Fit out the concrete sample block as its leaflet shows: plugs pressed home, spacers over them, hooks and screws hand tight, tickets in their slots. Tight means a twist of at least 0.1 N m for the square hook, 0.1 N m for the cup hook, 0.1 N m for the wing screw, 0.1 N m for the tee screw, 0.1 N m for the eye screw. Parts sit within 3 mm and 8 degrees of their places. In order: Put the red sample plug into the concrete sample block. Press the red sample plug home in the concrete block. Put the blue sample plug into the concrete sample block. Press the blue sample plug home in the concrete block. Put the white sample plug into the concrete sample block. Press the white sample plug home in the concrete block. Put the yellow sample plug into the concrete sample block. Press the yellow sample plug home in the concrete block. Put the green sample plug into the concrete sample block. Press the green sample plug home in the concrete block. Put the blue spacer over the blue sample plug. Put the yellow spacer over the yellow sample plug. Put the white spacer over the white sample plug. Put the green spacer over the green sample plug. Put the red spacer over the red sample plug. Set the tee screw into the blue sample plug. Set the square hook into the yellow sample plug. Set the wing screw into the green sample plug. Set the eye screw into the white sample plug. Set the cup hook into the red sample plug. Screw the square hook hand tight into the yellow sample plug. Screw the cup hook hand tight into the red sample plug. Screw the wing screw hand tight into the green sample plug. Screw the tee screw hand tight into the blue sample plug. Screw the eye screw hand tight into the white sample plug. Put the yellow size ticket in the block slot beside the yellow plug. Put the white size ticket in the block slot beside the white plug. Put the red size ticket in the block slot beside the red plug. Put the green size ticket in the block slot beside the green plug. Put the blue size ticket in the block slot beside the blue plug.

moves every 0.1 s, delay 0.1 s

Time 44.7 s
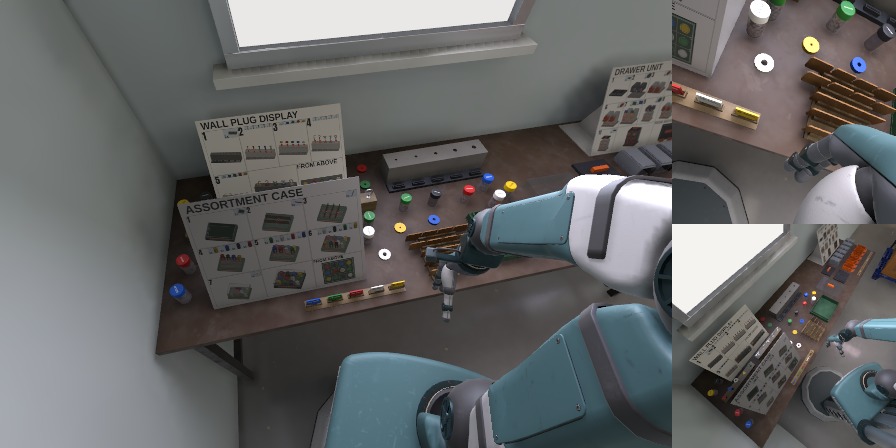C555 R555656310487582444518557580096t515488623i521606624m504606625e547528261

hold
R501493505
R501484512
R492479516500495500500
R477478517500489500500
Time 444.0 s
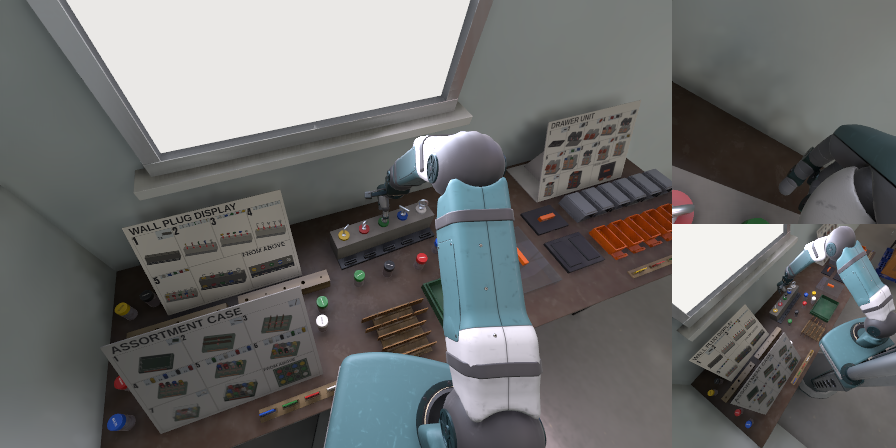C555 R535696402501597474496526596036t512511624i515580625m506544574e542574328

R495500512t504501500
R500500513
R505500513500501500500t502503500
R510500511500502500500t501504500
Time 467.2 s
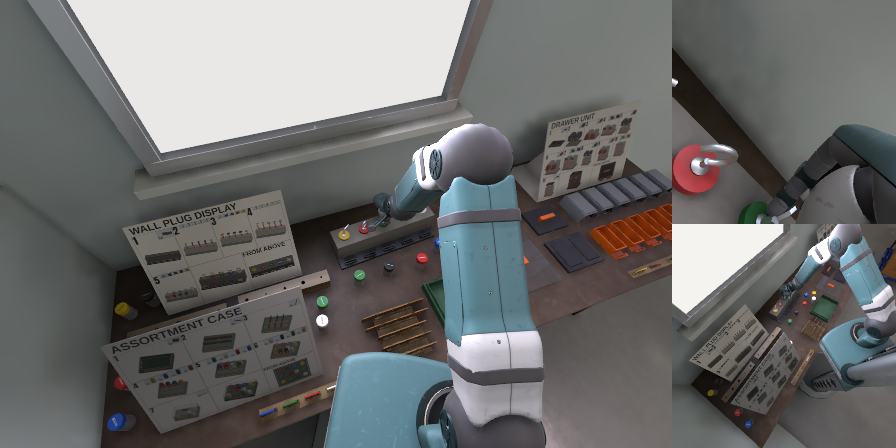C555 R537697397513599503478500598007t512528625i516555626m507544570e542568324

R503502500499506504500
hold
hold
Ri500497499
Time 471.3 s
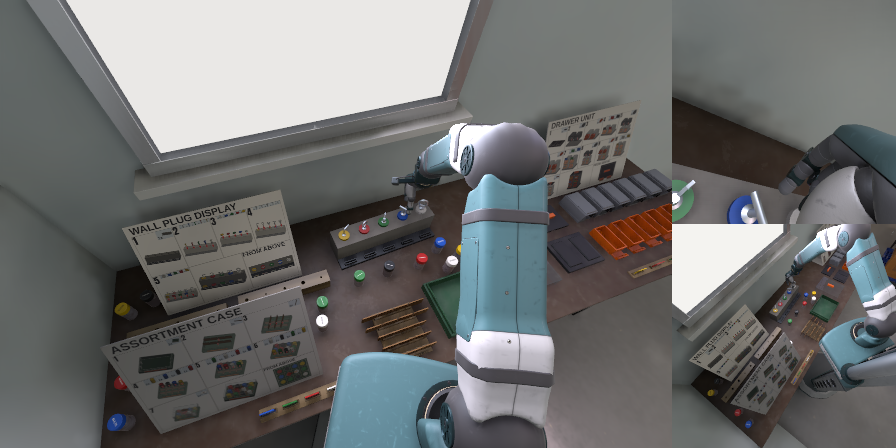C555 R556686402498597475509525596034t515512625i515580626m507543574e552567323

R500501501
R496506508500499500500
R492513515500498500500
R491521517
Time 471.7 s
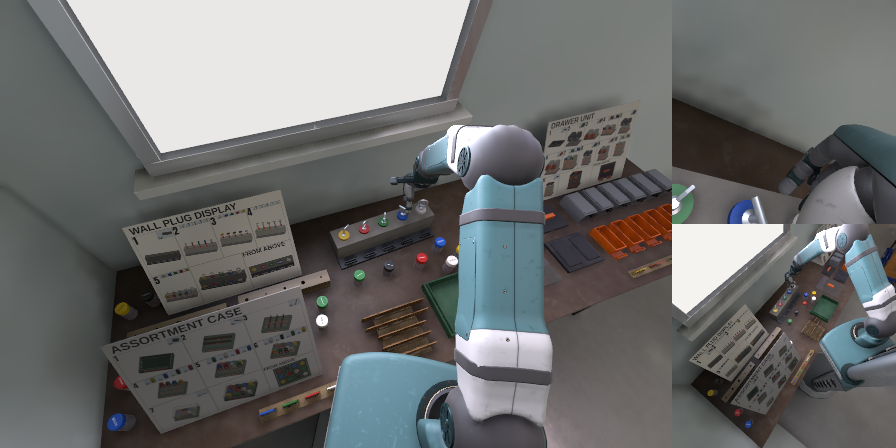C555 R554688405498597474508526596034t515512625i515580626m507543574e551571326

R493527513500499500500
R496527507
R499523502
R501516500
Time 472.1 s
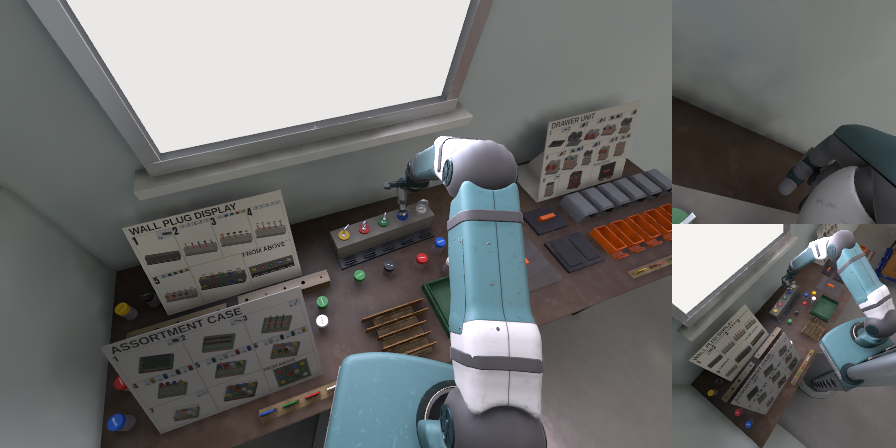C555 R552699409498596474507526596034t515512625i515580626m507543574e551581330

R501509500
R501505500
R500505500t500502500
hold
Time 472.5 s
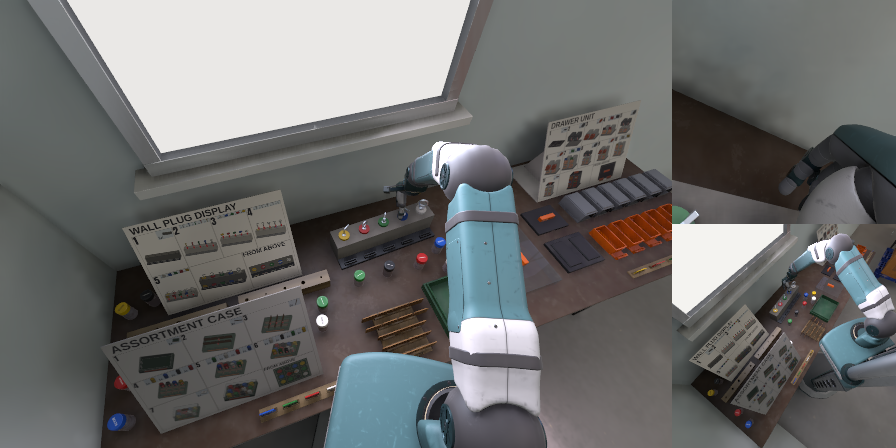C555 R553702409498597474507526596036t516511625i515580626m507543574e551583332

Rt499504499
hold
Rt499505500
R500502499
R499496499t500505500
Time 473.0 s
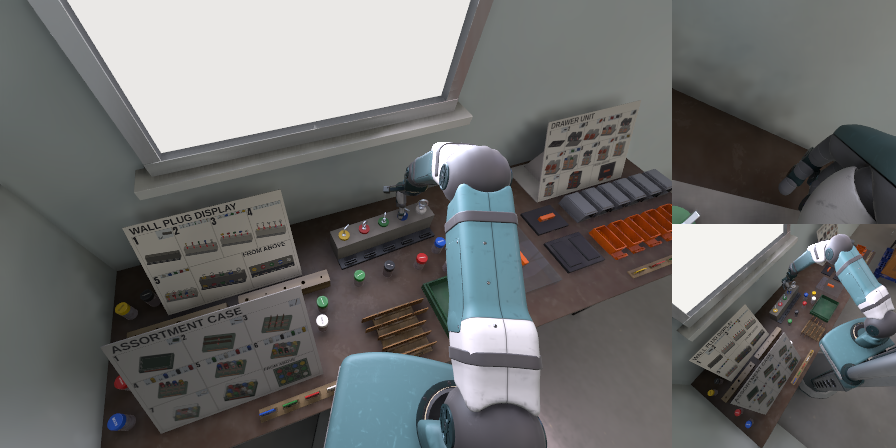C555 R552702409498596474507526596036t515511624i515580626m507543574e551583332

R499489499t500505500
R498483500
R497481501500499500500
R496486504t500499500
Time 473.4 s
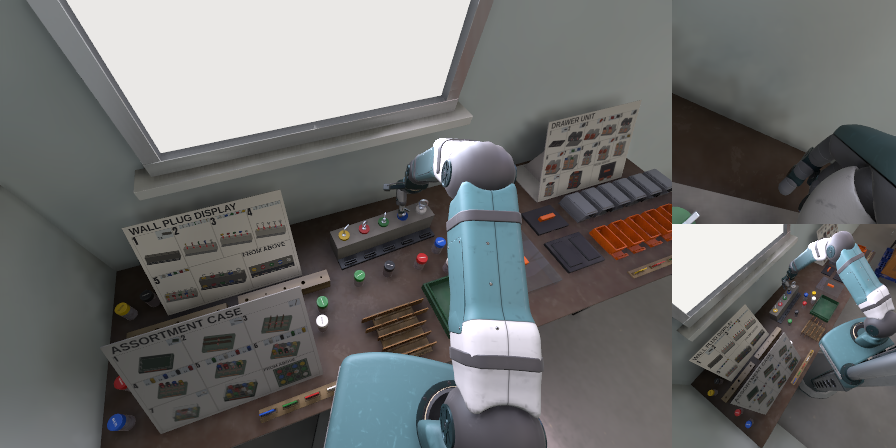C555 R552696409498597474507526596031t515516624i515580626m507543574e550578329

R496494507500499500500t500498500
R498498512t500497500
R502500514
R507500513500501500500
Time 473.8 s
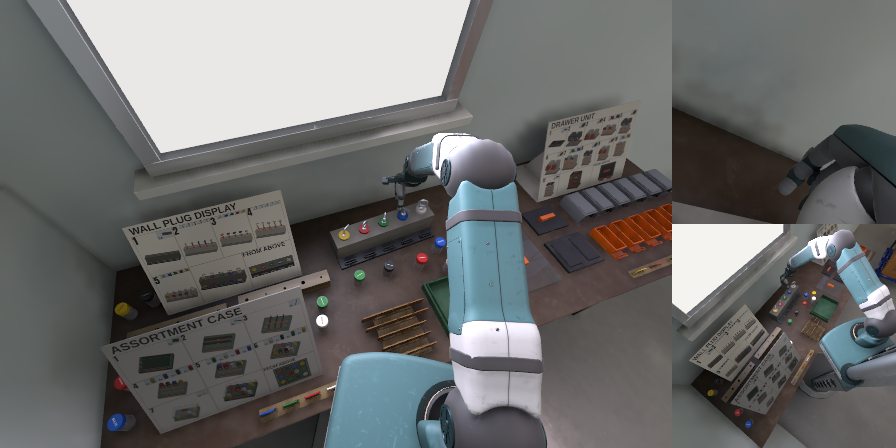C555 R551694413499597474505526596034t515513624i515580626m507543574e550580330

R511500510500502500500
R514500505500503500500t499502500
R516499501501503500500
R516500496501502500500
